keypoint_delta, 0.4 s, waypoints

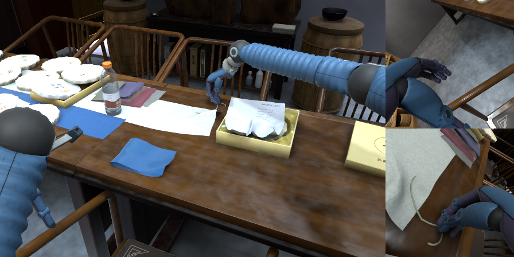R 108 636 1167, 10 99 -6, -88 12 47, 0, tips 15 39 143, 24 46 142, 6 45 143, -10 42 138. L -326 471 419, 0 100 0, 92 0 -39, 116, tips 15 27 139, 23 -111 142, 6 -111 142, -11 -111 137. Camera 652, 0 55 83, 100 0 0

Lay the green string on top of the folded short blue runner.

R528501527495500495498500500t500505499i499496499m500498499r500500500 L500500500500500500500500500
